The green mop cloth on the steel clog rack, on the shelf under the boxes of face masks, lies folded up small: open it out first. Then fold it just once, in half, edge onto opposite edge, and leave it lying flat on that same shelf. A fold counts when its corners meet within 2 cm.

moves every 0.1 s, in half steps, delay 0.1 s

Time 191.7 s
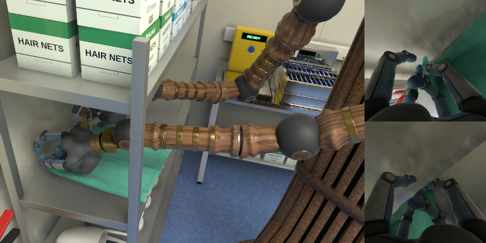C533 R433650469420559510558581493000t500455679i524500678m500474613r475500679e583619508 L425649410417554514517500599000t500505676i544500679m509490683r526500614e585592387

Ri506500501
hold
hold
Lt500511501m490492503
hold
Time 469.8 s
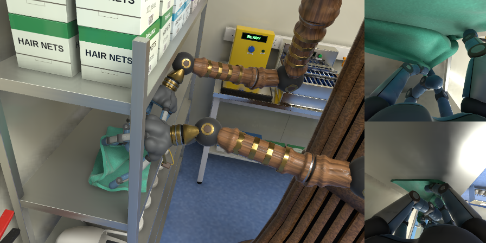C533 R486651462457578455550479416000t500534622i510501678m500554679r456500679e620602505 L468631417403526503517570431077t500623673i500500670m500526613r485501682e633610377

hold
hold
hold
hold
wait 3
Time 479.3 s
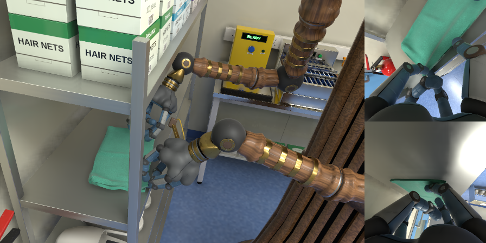C533 R486651462457578455550479416000t500534622i510501678m500554679r456500679e620603505 L496648400432572514521500598054t500599681i500500670m500526613r485500682e645615369

hold
hold
hold
Li510500507r494500500
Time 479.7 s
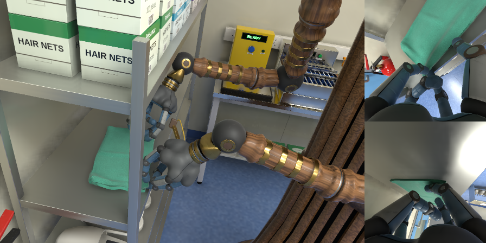C533 R486651462457578455550479416001t500534622i510501678m500554679r456500679e620603505 L496649399432572514521500598054t500599681i500500670m500526613r485500682e645615369

Li508500501
Li508500501r495500500
Li508500501r501500498
Li508500501
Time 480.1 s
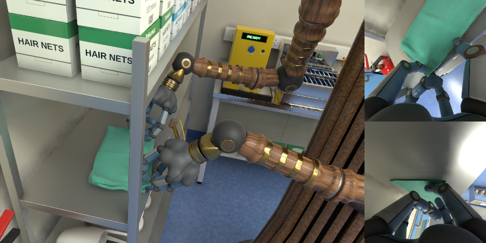C533 R486651462457578455550479416000t500534622i510501678m500554679r456500679e620603505 L496648399432572514521500598054t500599681i508500671m500526613r480500681e645615369

Li508500501
Li508500501
Li510500502
Li511500503
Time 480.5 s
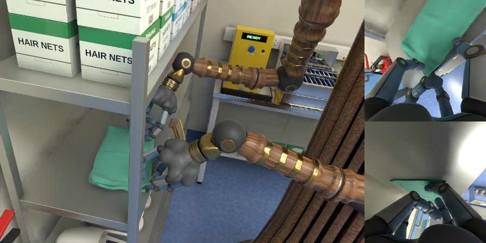C533 R486651462457578455550479416001t500534622i510501678m500554679r456500679e620603505 L496648399432572514521500598054t500599681i518500673m500526613r483500679e645615369

Li512500503
Li512500503
Li512500503
Li513500503
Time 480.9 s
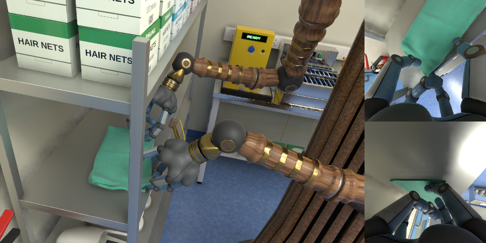C533 R486651462457578455550479416000t500534622i510501678m500554679r456500679e620603505 L496648399432572514521500598054t500599681i530500676m500526613r483500679e645615369

R503498500 L506498499i513500502
R503496500 L510500500
R502492501 L516500499501498498500
R503486502i502499501 L521498498500498497500
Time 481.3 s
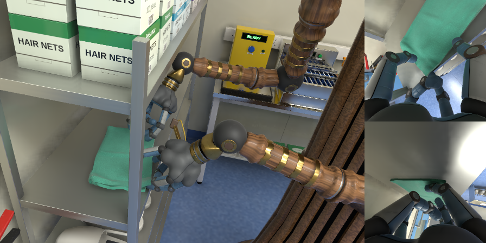C533 R486650462457578455550479416000t500534622i511501678m500554679r456500679e620603505 L497649399433573514520500598054t500599681i544500679m500526613r483500679e646615368

R510480510501500506500 L527494499
R517474521502502511500 L529492501
R526472533501502516500 L525484506
R531474539502502518500 L521480508
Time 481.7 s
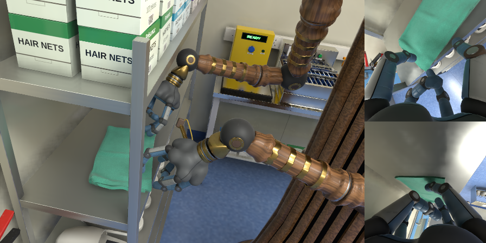C533 R488646465452576456550482415000t500534622i512500679m500554679r456500679e624601506 L502647399433573514520500598054t500599681i544500679m500526613r483500679e649616366

R536482540503502517500 L513478509
R538488534502502514500 L505480511
R540492530501504516500 L499480512500500497500
R543492530501504516500 L499480512
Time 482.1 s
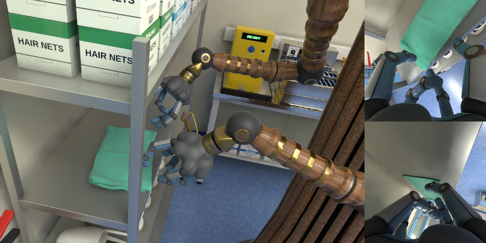C533 R495643474442570459550490414000t500534622i512500679m500554679r456500679e638595508 L504643402433573514520500598054t500599681i544500679m500526613r483500679e649616366

R545494529502502514500 L498478513
R548494526502502514500 L497478515
R543496523501502513500 L494480515
R535498517500502510500 L495484514
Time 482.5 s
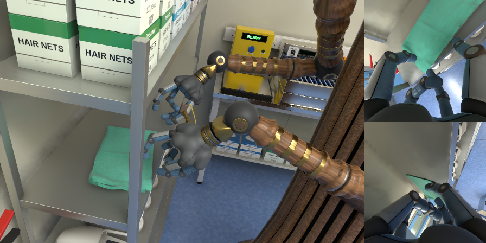C533 R506641481433564462548498413001t500534622i512500679m500554679r456500679e656585507 L503638405434574513520500598054t500599681i544500679m500526613r483500679e646615370

R524500512 L497490508
R515500506500500503500 L498492503501500498500
R507500500500500503500 L497496500
R503498500 L500498500
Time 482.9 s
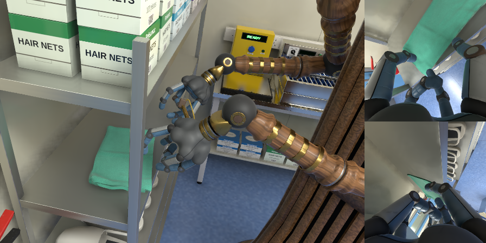C533 R509641483431562462548500412000t500534622i512500679m500554679r456500679e661582506 L502637407435574514520500598054t500599681i544500679m500526613r483500679e644614371

hold
hold
Lr492500500
hold
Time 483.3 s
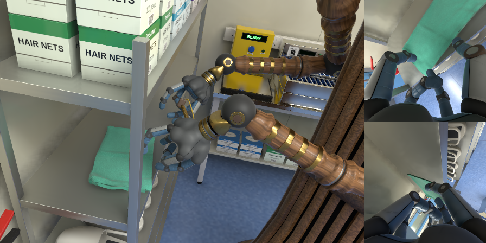C533 R509641483431562462548500412001t500534622i512500679m500554679r456500679e661582506 L502637407435574514520500598054t500599681i544500679m500526613r482500679e644614371

Lr492500500
Lr492500500
Lr492500500
Lr492500499
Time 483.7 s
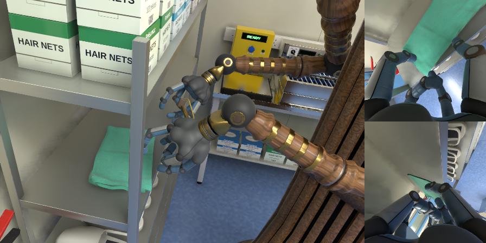C533 R509641483431562462548500412000t500534622i512500679m500554679r456500679e661582506 L502637407435574514520500598054t500599681i544500679m500526613r472500679e644614371

Lr492500499
Lr491500500
Lr489500501
Lr488500501
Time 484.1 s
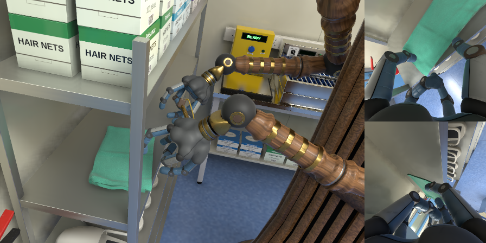C533 R509641483431562462548500412000t500534622i512500679m500554679r456500679e661582506 L502637407435574514520500598054t500599681i544500679m500526613r462500679e644614371

Lr488500501
Lr487500501
L501498498r487500501
L494494498499500502500r487500500
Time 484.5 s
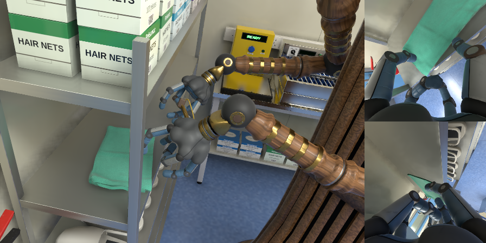C533 R509641483431562462548500412000t500534622i512500679m500554679r456500679e661582506 L502637407435574514520500598054t500599681i544500679m500526613r447500680e644614371

L481490499499496504500r487500500e488492521
Re499504494 L463482501501492506500r487500499
L450476502501490508500r488500499
L440476495500488510500
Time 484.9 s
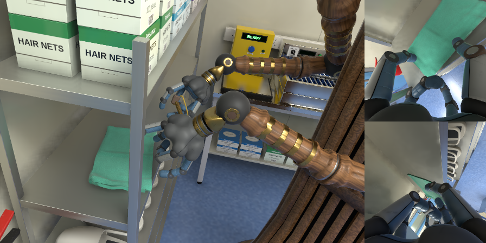C533 R509641483431562462548500412000t500534622i512500679m500554679r456500679e661583505 L494633407431572511515500599054t500599681i544500679m500526613r432500679e640612377

L434478493502486511500
L432482492501486513500
L434488490501486513500
L432492489502484511500
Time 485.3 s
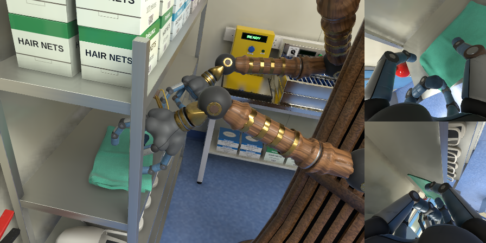C533 R509641483431562462548500412001t500534622i512500679m500554679r456500679e661583505 L478630405425566504505500600054t500599681i544500679m500526613r428500679e631607384

L427496486500484510500
L425500482499484509500
L429502480499482509500
L442502482500482507500
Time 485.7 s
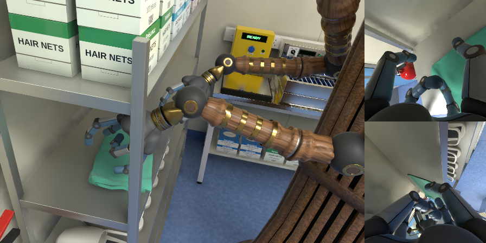C533 R509641483431562462548500412000t500534622i512500679m500554679r456500679e661583505 L461630401421561493492500600054t500599681i544500679m500526613r428500679e619600390

L458502483500486507500
L475502490499490504500
L489502495500494503500
L495500497499496502500
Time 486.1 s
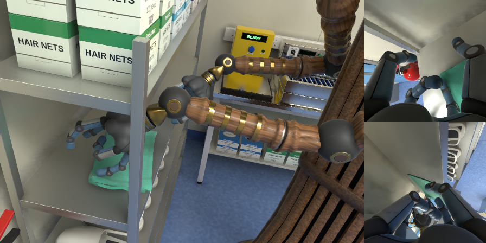C533 R509641483431562462548500412001t500534622i512500679m500554679r456500679e661583505 L453631399420559487484500599054t500599681i544500679m500526613r428500679e613595393

L500500497
hold
L503498500
hold
hold
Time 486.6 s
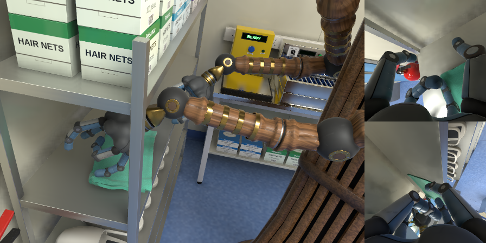C533 R509641483431562462548500412000t500534622i512500679m500554679r456500679e661583505 L453631398420559486483501599054t500599681i544500679m500526613r428500679e612595393

L501500498501498498500
L498502499
L496504499502500497500
L496506499501502496500
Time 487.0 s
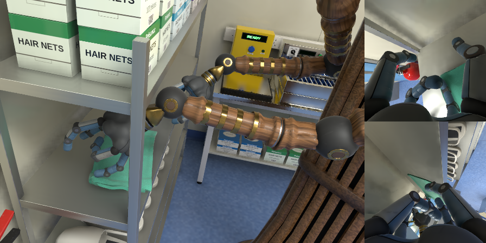C533 R509641483431562462548500412000t500534622i512500679m500554679r456500679e661583505 L452632398422560486482500598054t500599681i544500679m500526613r428500679e611594393

L497506498
L498504499501500498500
L498502499
L497500500
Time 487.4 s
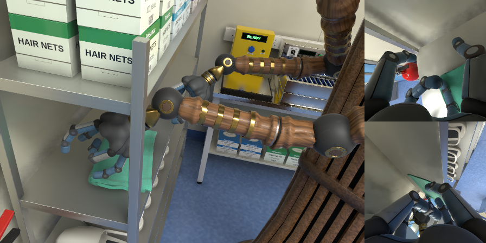C533 R509641483431562462548500412001t500534622i512500679m500554679r456500679e661583505 L451634398423562486483500598054t500599681i544500679m500526613r428500679e609592393

L496500499
L496500499
L496500499
L496498499
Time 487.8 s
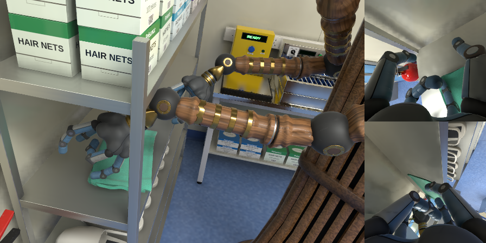C533 R509641483431562462548500412000t500534622i512500679m500554679r456500679e661583505 L449634398423562486483500598054t500599681i544500679m500526613r428500679e607591394

L496498499
L498498499
hold
L503496500
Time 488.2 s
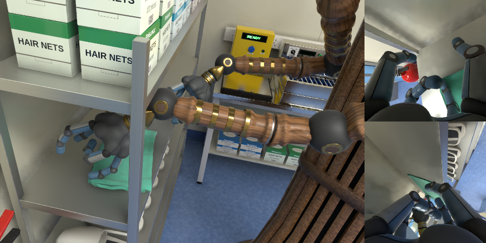C533 R509641483431562462548500412000t500534622i512500679m500554679r456500679e661583505 L448634398423562486483500598054t500599681i544500679m500526613r428500679e606590394

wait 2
L502500501
L500502500
L498502499
L497504498
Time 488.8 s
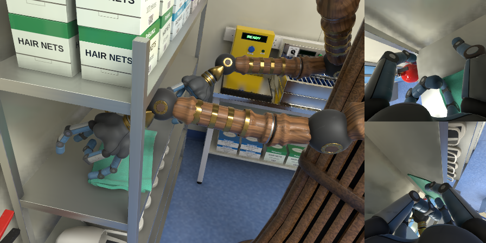C533 R509641483431562462548500412000t500534622i512500679m500554679r456500679e661583505 L447635398423562486483500598054t500599681i544500679m500526613r428500679e605590394

L498504499
L498506499
L500506500
L500504500
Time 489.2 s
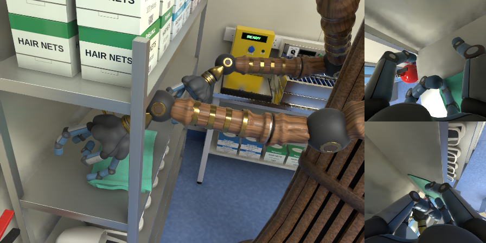C533 R509641483431562462548500412000t500534622i512500679m500554679r456500679e661583505 L446637398423562486483500598054t500599681i544500679m500526613r428500679e604589393

L500502500
hold
L503500500
hold
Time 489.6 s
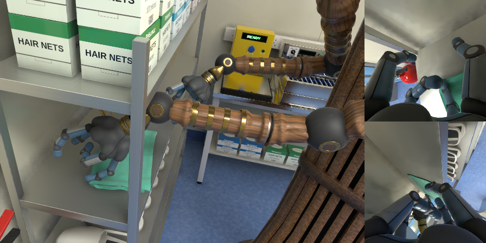C533 R509641483431562462548500412001t500534622i512500679m500554679r456500679e661583505 L446637398423562486483500598054t500599681i544500679m500526613r428500679e604589393

hold
hold
hold
L500496500
L496496499
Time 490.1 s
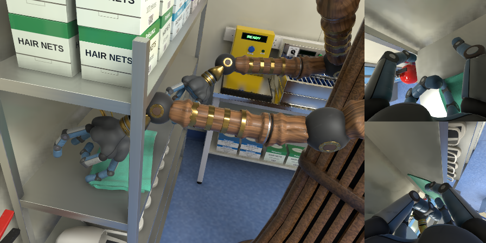C533 R509641483431562462548500412000t500534622i512500679m500554679r456500679e661583505 L445638398423562486483500598054t500599681i544500679m500526613r428500679e603588393

L494496498
L494498498
L496498499
L498496499
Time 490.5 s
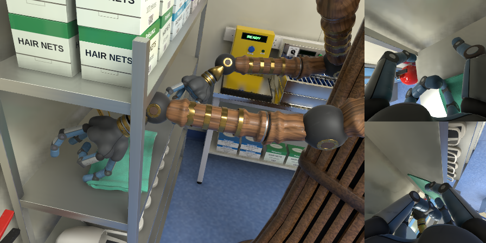C533 R509641483431562462548500412000t500534622i512500679m500554679r456500679e661583505 L443638398423562486483500598054t500599681i544500679m500526613r428500679e601587393

L498496499
L501498498
hold
hold
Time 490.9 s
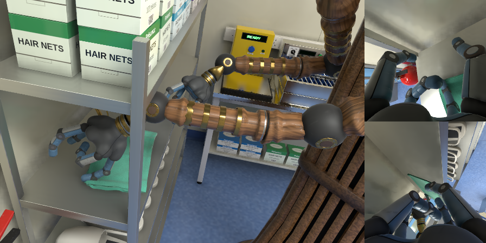C533 R509641483431562462548500412000t500534622i512500679m500554679r456500679e661583505 L443637398423562486483500598054t500599681i544500679m500526613r428500679e601586393

hold
L506498499
L510498500
L514498500
L517498500e511506508
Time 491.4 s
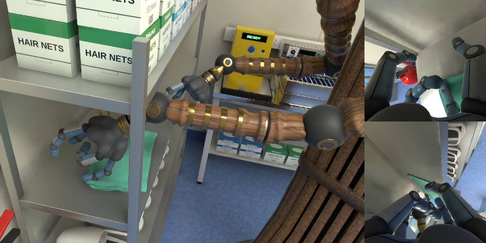C533 R509641483431562462548500412000t500534622i512500679m500554679r456500679e661583505 L444638398423562486483500598054t500599681i544500679m500526613r428500679e602588393

L517498500
L514496500
L511498498
L510498500
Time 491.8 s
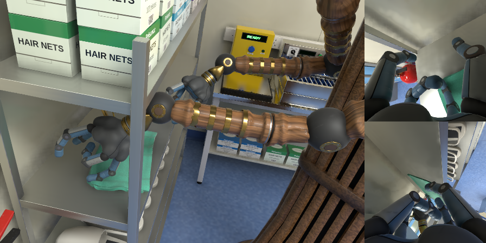C533 R509641483431562462548500412000t500534622i512500679m500554679r456500679e661583505 L447638398423562486483500598054t500599681i544500679m500526613r428500679e605589394

L508492499
L506486499
L508478503499502502500
L512470504
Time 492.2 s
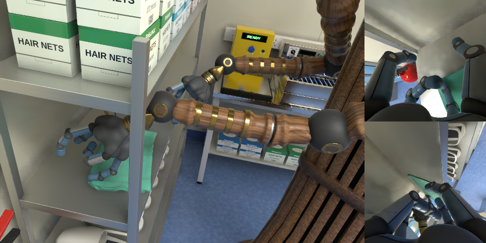C533 R509641483431562462548500412000t500534622i512500679m500554679r456500679e661583505 L448635398422561487483500599054t500599681i544500679m500526613r428500679e607591394

L517472504500502503500
L524480504500504503500
L545488505500506500500
L565492509500506500500
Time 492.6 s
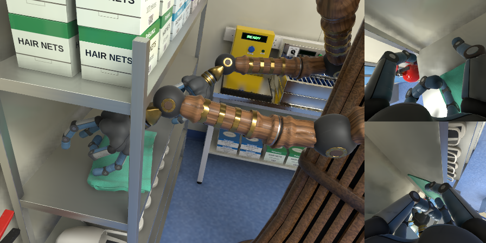C533 R509641483431562462548500412000t500534622i512500679m500554679r456500679e661583505 L452631400421561489486500599054t500599681i544500679m500526613r428500679e610593394

L582496508498506499500
L590498507500508497500
L590498500501508498500
L585502494500506500500
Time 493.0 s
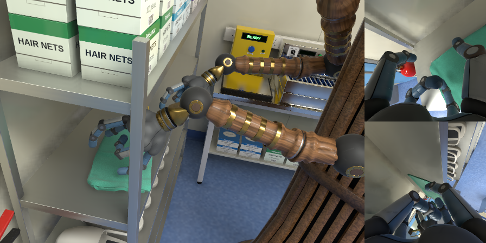C533 R509641483431562462548500412001t500534622i512500679m500554679r456500679e661583505 L473630402421561494492500600054t500599681i544500679m500526613r428500679e629606387

L586506489498504499500
L585512486498504499500
L575516487500506500500
L562518487501506498500
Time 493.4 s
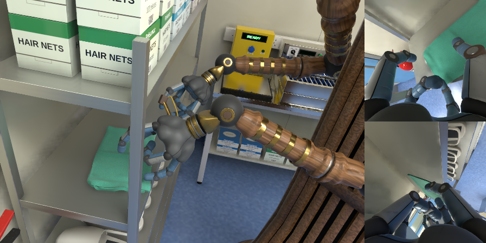C533 R509641483431562462548500412000t500534622i512500679m500554679r456500679e661583505 L491632399421561497497500600054t500599681i544500679m500526613r428500679e644614374

L547520492
L532522496
L521522498
L513520499
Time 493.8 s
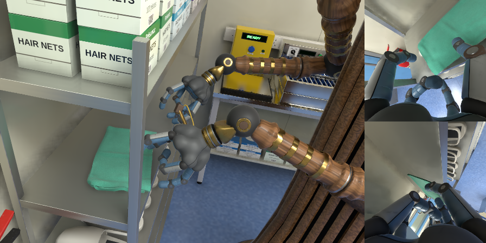C533 R509641483431562462548500412001t500534622i512500679m500554679r456500679e661583505 L498637398421562498498500600054t500599681i544500679m500526613r428500679e650616367

L507514497
L504508498
hold
hold
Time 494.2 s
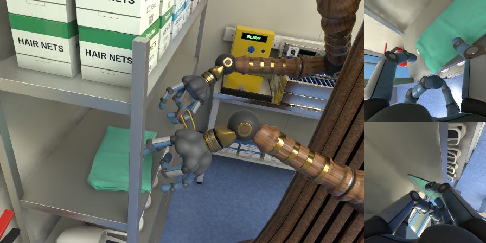C533 R509641483431562462548500412000t500534622i512500679m500554679r456500679e661583505 L499639398422562498498500600054t500599681i544500679m500526613r428500679e651616366

hold
L497500500
L491500499500498500500
L487500498500496500500
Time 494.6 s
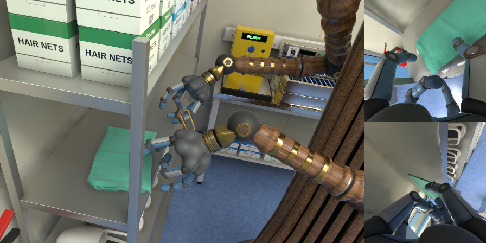C533 R509641483431562462548500412000t500534622i512500679m500554679r456500679e661583505 L498639398422562498497500600054t500599681i544500679m500526613r428500679e650616368

L485500497499494502500
L485502497499494502500
L487500498502494501500
L490498498
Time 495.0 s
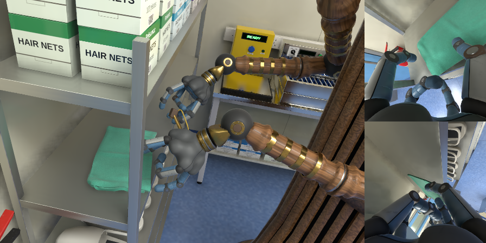C533 R509641483431562462548500412000t500534622i512500679m500554679r456500679e661583505 L494640398421562494493500600054t500599681i544500679m500526613r428500679e647615371

L492498497500500500500
L494498498
L496498499
L497496498
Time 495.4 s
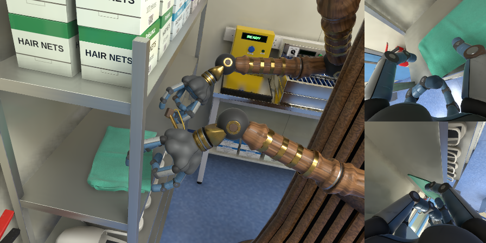C533 R509641483431562462548500412000t500534622i512500679m500554679r456500679e661583505 L492640398421562494493500600054t500599681i544500679m500526613r428500679e646615372

L497496498
L495496497
L494494498
L494496498r502500500
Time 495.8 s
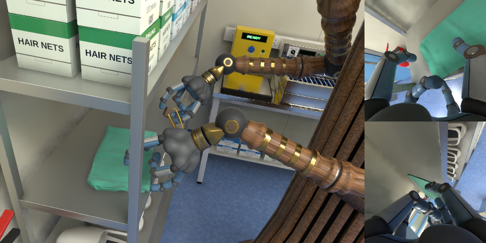C533 R509641483431562462548500412000t500534622i512500679m500554679r456500679e661583505 L491639398422562494493500600054t500599681i544500679m500526613r426500679e645614373

L492496497r506501500
L491496496r509501501
L491498496r514501501
Lr516500500
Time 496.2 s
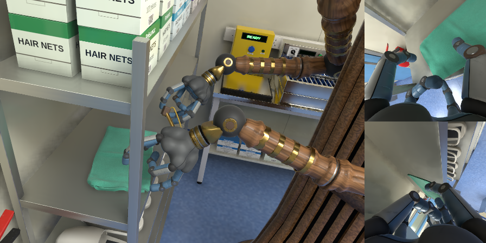C533 R509641483431562462548500412000t500534622i512500679m500554679r456500679e661583505 L490639397423563495493500600054t500599681i544500679m500526613r422500679e643613374

L490500498r518500499
Lr519499499
hold
L492498497
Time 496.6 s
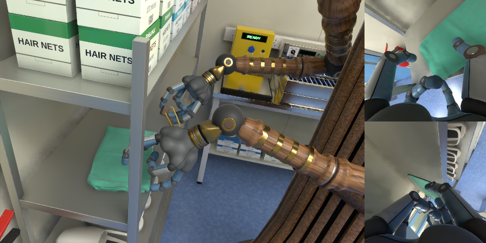C533 R509641483431561462548500412000t500534622i512500679m500554679r456500679e661583505 L490639398423564495493500600054t500599681i544500679m500526613r423500679e643613375

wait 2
L495498497r519500499
L500498497
L506498499
L513498502r519500499
